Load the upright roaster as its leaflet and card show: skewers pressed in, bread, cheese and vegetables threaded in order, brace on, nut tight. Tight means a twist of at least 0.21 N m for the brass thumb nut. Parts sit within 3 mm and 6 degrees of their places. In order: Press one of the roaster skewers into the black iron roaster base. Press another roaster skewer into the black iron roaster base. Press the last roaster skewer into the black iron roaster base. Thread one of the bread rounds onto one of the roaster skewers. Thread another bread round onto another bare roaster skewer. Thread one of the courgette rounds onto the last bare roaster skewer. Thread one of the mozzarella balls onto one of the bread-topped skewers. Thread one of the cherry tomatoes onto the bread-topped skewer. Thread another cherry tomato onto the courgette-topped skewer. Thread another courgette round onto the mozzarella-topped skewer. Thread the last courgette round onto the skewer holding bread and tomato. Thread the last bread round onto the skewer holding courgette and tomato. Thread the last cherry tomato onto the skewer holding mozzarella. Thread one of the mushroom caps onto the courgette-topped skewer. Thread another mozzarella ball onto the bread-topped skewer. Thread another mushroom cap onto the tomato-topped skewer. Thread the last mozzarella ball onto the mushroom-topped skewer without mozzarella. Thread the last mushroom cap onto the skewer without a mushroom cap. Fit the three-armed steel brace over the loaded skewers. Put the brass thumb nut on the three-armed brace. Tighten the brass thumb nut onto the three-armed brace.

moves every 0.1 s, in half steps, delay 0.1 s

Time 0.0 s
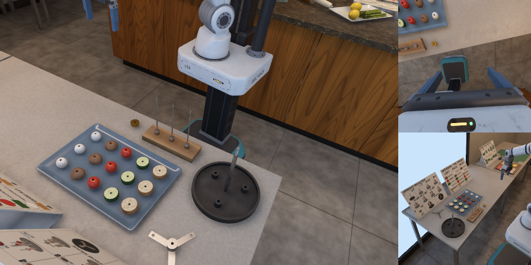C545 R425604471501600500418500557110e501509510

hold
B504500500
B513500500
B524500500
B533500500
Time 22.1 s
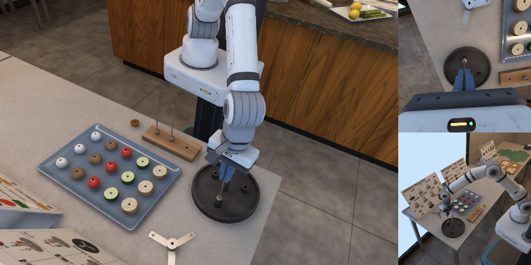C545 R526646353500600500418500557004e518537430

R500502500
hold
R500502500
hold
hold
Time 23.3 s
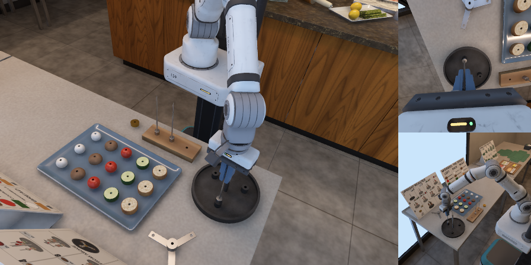C545 R526646353500600500418500557004e518537430

R500510500
R500512500
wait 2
R500508500
R500506502
R498502502
R498500502
hold
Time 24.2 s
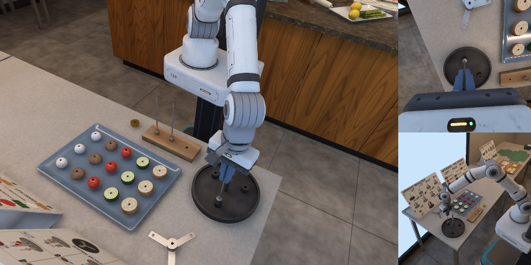C545 R526646353501600500418500557004e518537430

hold
R500498502
hold
R500496502
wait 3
R500494502
hold
hold
R500496502500500500522
R500498502
hold
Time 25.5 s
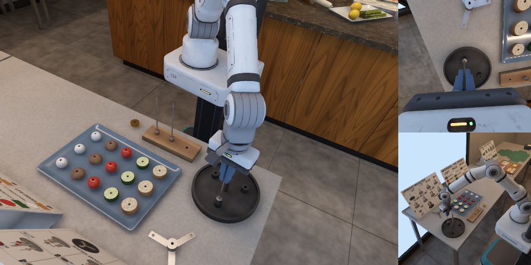C545 R526646353500600500418500557004e518537430

R500500502
hold
hold
hold
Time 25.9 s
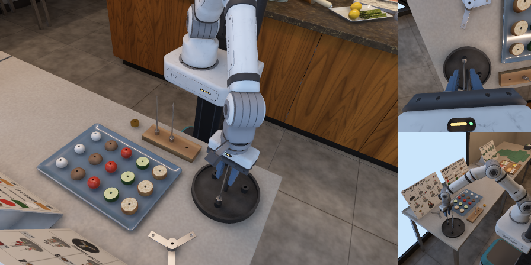C545 R526646353500600500418500557026e518537430

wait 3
R500490500
R498478500
R498462498
R498450498
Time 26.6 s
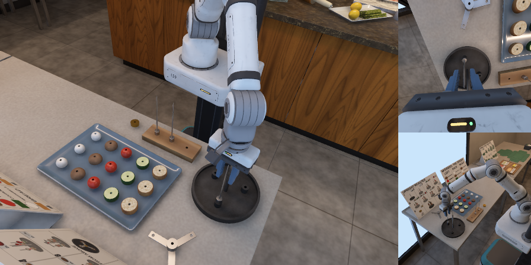C545 R526644353500600500418500557026e517535432

R498434500
R493424509
R480432532
R465452556
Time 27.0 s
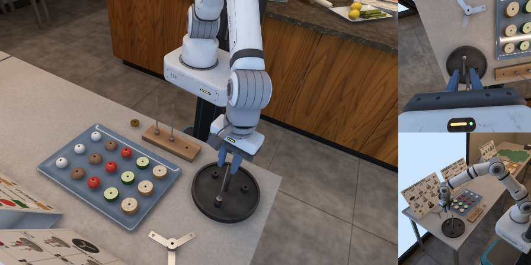C545 R525632353500600500418500557026e517531436

R454476573
R451490581
R453500583
R453504583
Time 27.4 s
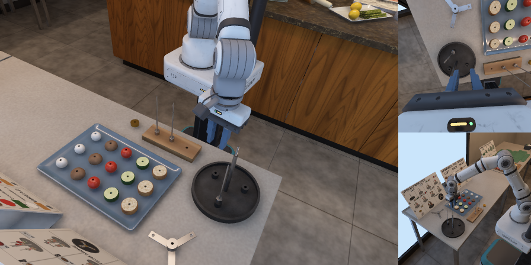C545 R517625366501600500418501557026e513522448

R451502583
R447498582
R449496582
R451498583
